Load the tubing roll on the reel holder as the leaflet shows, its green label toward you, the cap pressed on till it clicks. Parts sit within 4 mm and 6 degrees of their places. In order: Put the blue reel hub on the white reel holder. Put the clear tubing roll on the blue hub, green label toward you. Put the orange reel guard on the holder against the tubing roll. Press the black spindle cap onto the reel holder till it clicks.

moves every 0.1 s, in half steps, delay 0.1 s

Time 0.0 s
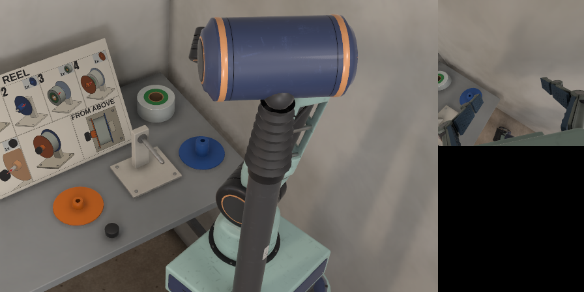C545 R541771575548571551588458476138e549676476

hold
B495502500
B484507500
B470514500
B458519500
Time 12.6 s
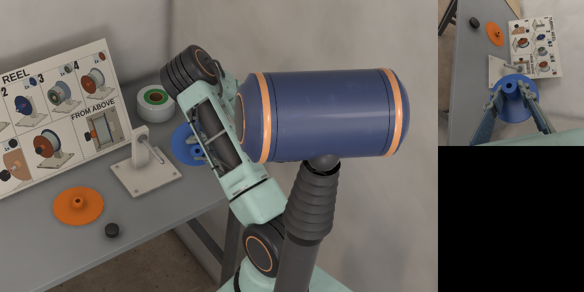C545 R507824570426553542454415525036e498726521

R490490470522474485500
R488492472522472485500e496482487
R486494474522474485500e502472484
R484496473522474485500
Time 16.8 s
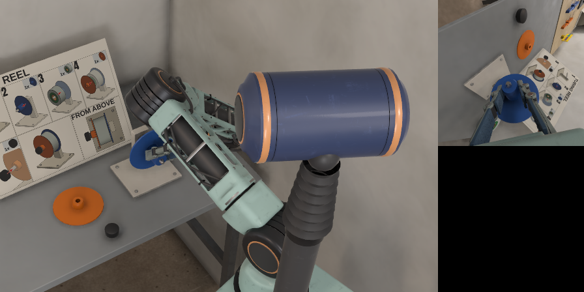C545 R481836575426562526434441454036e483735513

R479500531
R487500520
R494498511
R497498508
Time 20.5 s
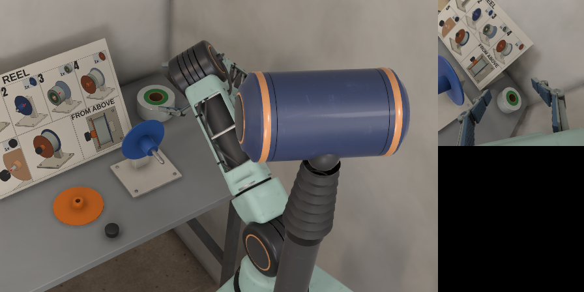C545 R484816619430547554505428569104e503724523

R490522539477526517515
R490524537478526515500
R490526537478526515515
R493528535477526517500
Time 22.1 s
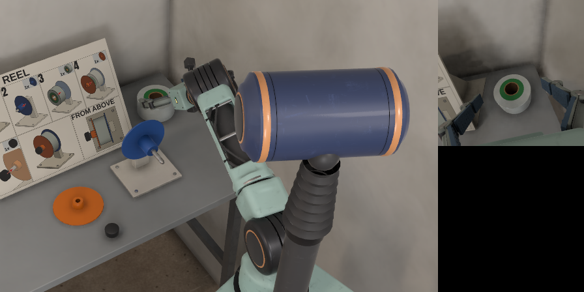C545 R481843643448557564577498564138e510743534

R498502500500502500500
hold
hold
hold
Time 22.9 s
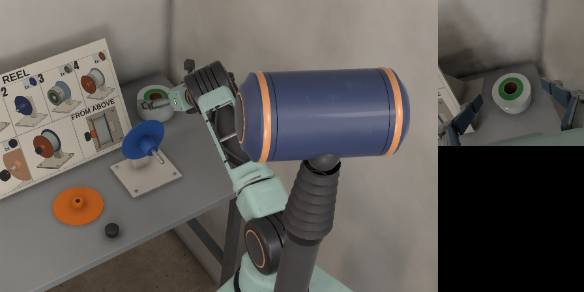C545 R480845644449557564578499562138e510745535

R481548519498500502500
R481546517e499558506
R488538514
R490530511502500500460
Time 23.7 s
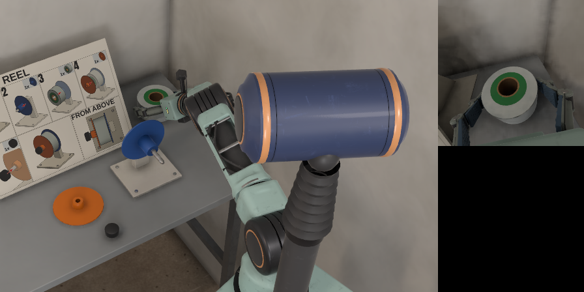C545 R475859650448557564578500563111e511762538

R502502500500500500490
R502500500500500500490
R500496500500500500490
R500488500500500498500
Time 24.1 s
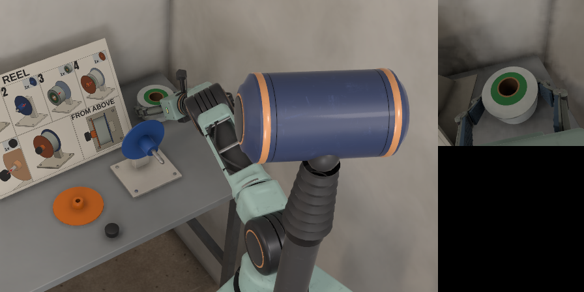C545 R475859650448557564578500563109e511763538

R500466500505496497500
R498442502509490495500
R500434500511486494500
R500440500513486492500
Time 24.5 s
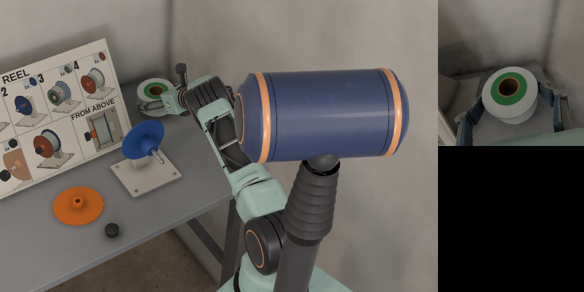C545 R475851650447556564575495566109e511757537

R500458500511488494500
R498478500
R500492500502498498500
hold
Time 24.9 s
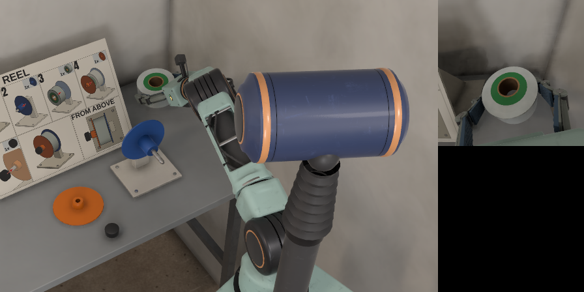C545 R475844650445555563570488571109e510751536

hold
hold
R501492496502498500500
R501486492505494497500
R502472484509488493500
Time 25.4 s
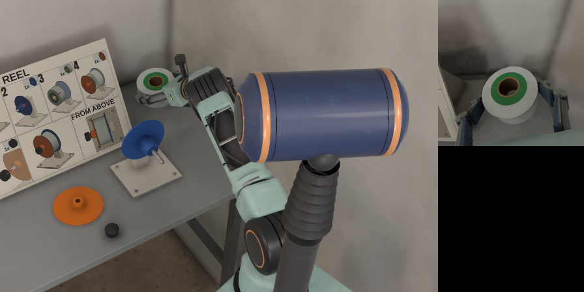C545 R475843649445554563569487571109e510751536

R504458476516482490500e488466488
R506448471520476487500
R507446465522474485500
R508448461522474485500
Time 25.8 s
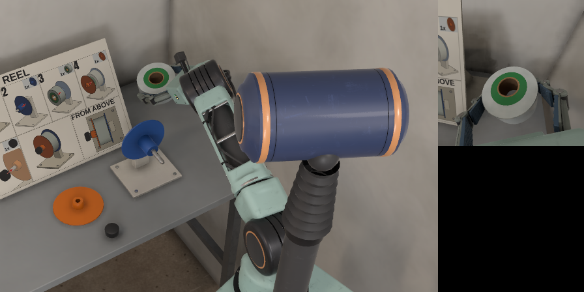C545 R476834644440551562556471578109e508744534

R508448459522474485500
R510452457520474485500
R513454453521472483500
R513458451523472483500e493464481
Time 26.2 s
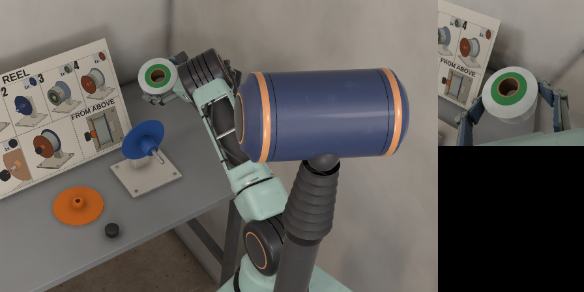C545 R478824635435549558536452580109e507733530

R514460449522472485500e491468480
R512464447522472485500
R516466446522474485500
R517468442522472485500
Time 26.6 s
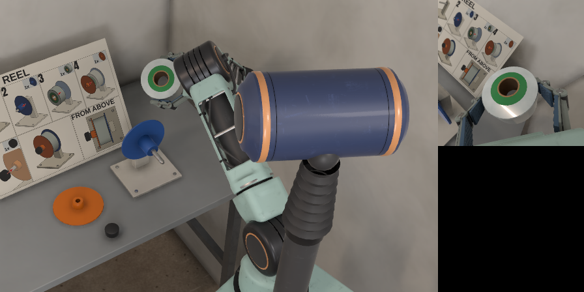C545 R481815624430548553513436575109e506726525

R517472442522472485500
R517476442522472485500
R517478440522472485500
R517482438522472485500e494480483
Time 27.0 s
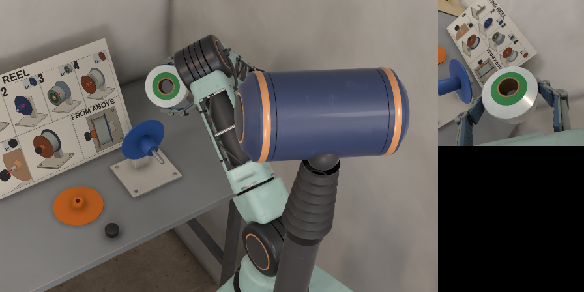C545 R485810611425548547490423563109e506719521

R519486438522474485500
R517490438520474485500
R517492438520472485500
R519496438522472485500
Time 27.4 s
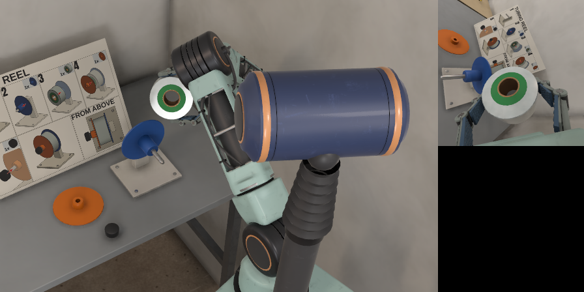C545 R488807597423549540470416546109e505714517

R518500436522472485500
R516504436522472485500e490492484
R516508436523472483500
R515514438523474483500
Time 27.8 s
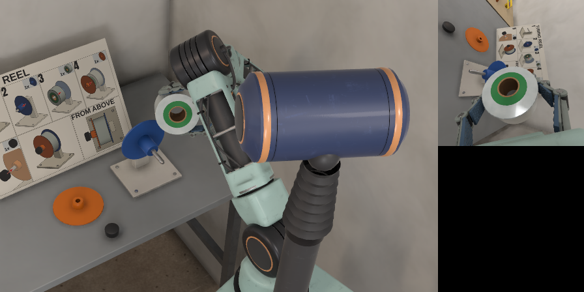C545 R492808584422552533453415523109e504711513

R513518439520474485500
R511526441520472485500
R508532445522472485500
R506536448522474485500e478518501
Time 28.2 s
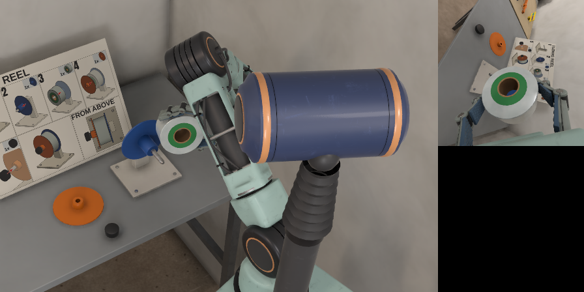C545 R494812571422557527440420498109e502710511

R501542452521474483500
R493548463521474483500
R492552473522474485500
R489550478520476487500
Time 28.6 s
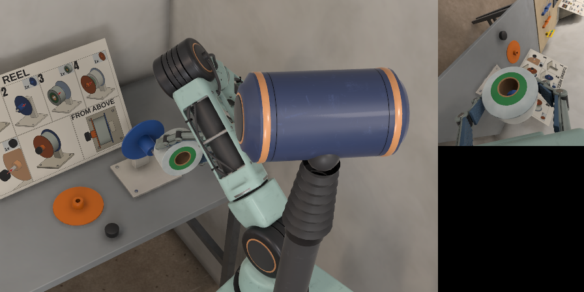C545 R494822562425562522434430472109e497715511

R488546484518478487500
R493530491512486490500
R497514495505494495500
R498504498502498498500
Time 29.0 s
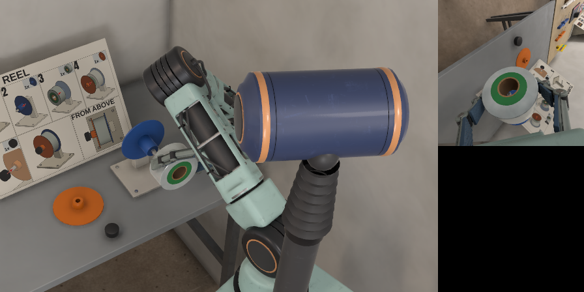C545 R492831559427566519433440456109e492721512

hold
hold
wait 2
R500502502
R497508506
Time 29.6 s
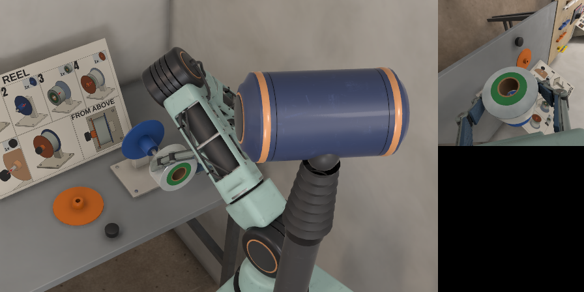C545 R491832559428566519433440455109e492721512

R490518515502500500500e491522507
R480526525
R468522540
R464510551
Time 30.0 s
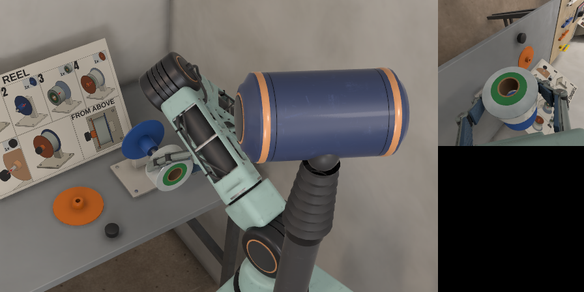C545 R488836563427566520434440455109e490725514

R469500548
R474498537
R482498526
R487498520e494508499
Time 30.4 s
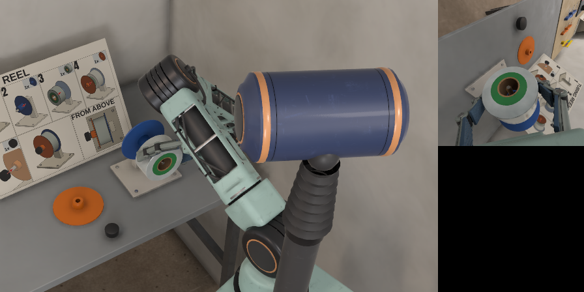C545 R481837573427566519434440455109e490728515

R492496513
R495496505
hold
R500496500
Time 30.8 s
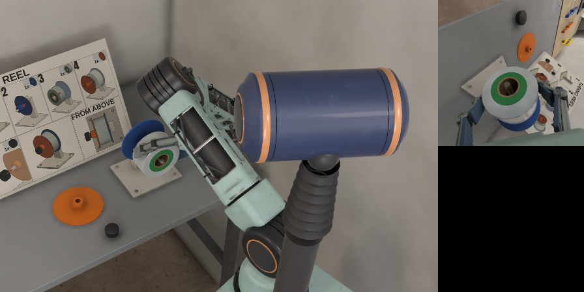C545 R480837575428566520433441455109e489729515

hold
hold
R497496504
R494496511
R487496522
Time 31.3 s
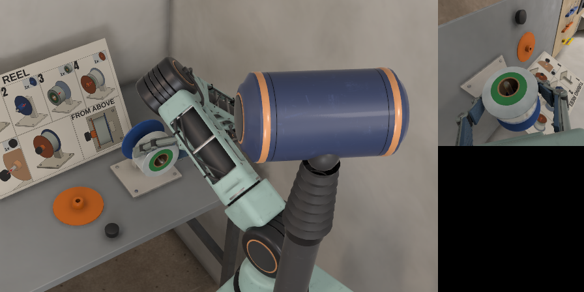C545 R479837576428566520434440455109e489729515

R479498531
R479498529
R485496522
R492496513
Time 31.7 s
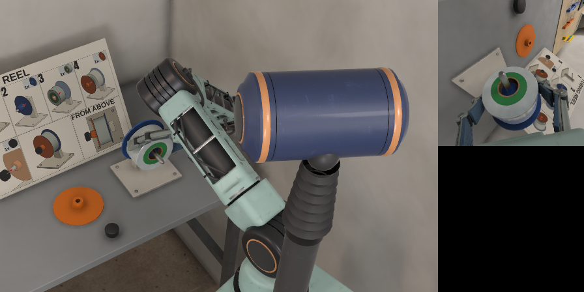C545 R475837582427566519434440455109e489730516

R497496508
hold
hold
R499498504500500500529
R500498502
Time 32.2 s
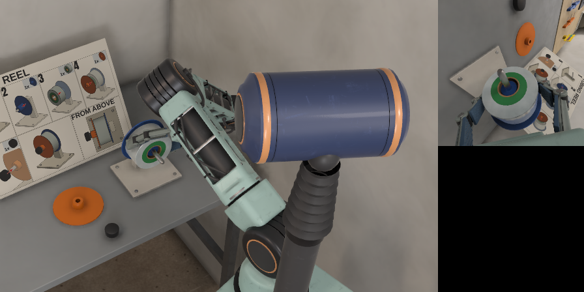C545 R474837582427566519434440455109e489731516

hold
R503502496
R507498495
R516492490
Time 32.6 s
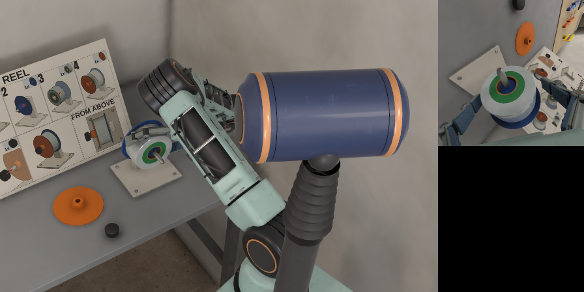C545 R474837583427566519434440455138e489731516

R532482478498502502500e505484495
R541474468494506501500e509476493
R530478462487512504500e508472489
R514488464479516505500
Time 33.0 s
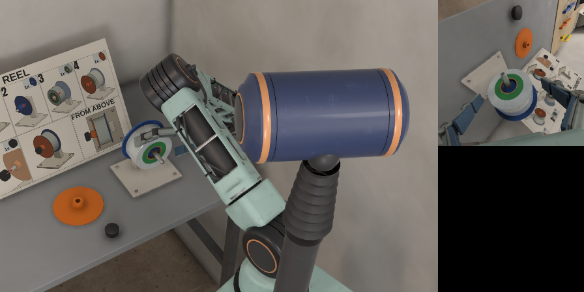C545 R481833577428566520433439459138e490727515

R499496467473520506500
R488500470471522506500
R482502471471524506500
R480504473471524506488
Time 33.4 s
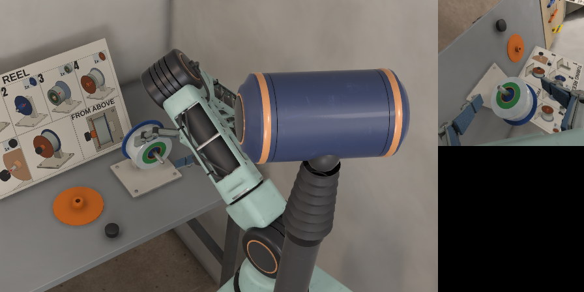C545 R480832570427566519431429483138e491722512

R477504476473524506500
R475506478473524506476
R473506480471524506500
R472506484471524506465
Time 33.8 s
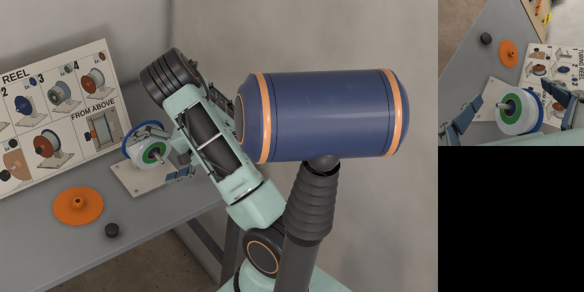C545 R475833565427566518435425511138e490719509

R470506483473524506500
R472506484473524506460e491498491
R472506486473524508465
R470508487473524506472
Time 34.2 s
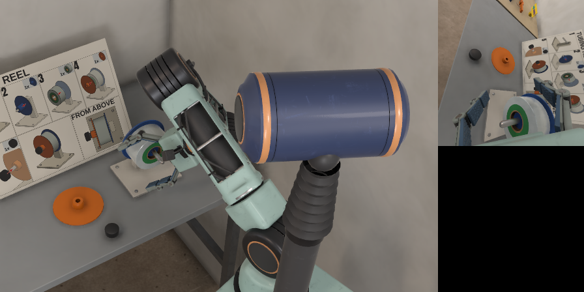C545 R469834562427566517443428539106e489717507

R470508487471522506500
R470506487471522506500
R471508490473524506500
R469508489473524506500
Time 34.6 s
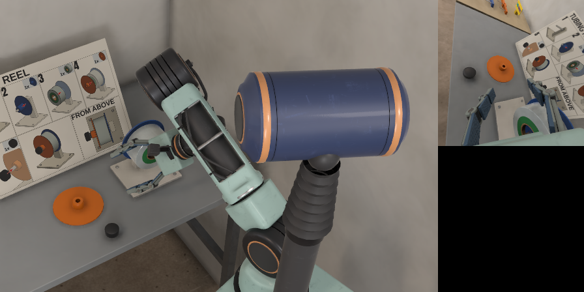C545 R462836559427566516456436563086e489717506

R469510489473524506500
R471510490473524506500
R471510490473524506500
R469510489471524506500
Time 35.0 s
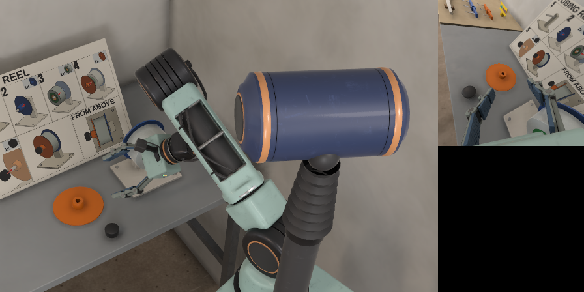C545 R455838557426566516473450582086e489716506

R469510489471524508500
R471512492473526506500
R471512492473524506500
R469514489473524506500e494508499
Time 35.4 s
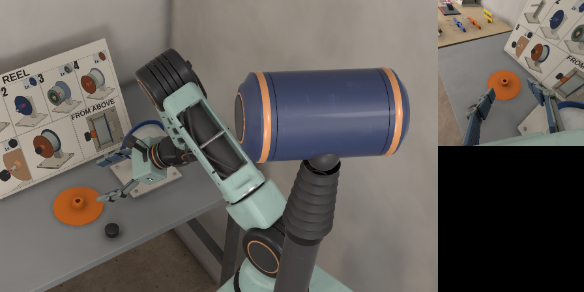C545 R449841555426565515492468595086e489717506

R473516492471524506500e494510501
R473516490473524506500
R475514492475522506500
R479514493477520505500
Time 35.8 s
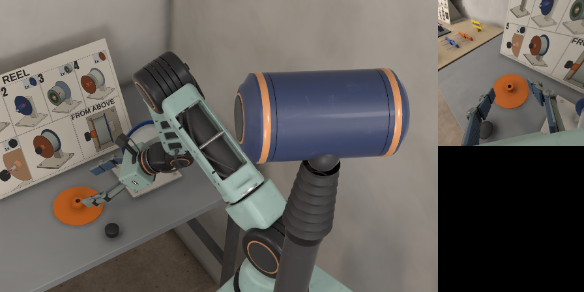C545 R442844553425564515511489599086e488719506

R487512494485514504500
R494506497491506503500
hold
R500500500500500500500
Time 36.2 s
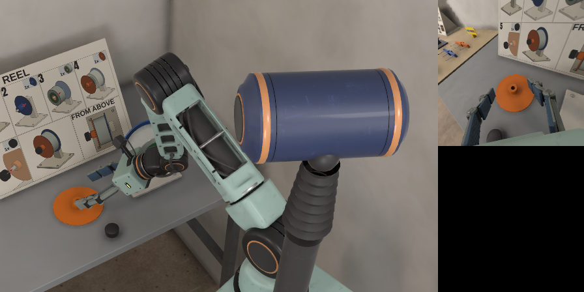C545 R440846552424564515519500598086e488721508

hold
hold
hold
R496506501500500500493
R490514502500500500475
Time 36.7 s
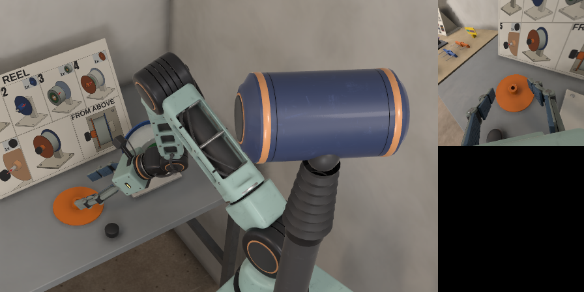C545 R440846552425564515519500598086e488721508

R481530503
R473546504498502500483
R473548506
R481538505500500500460
